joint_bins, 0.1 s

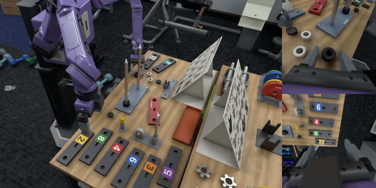R joints 150 6 -53 86 46 -85 -32, 416 -568 1055, 0 0 -100, 0 -100 0, 94. L joints 117 21 10 114 97 -42 15, 436 89 765, 20 -79 -58, -97 -24 0, 62. Torso joints 688. Base. Camera 655 -990 1631, -12 71 -69, 98 21 5

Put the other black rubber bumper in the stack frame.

128 128 128 128 128 128 128 255 128 129 129 129 131 129 125 59 128 128 128 128
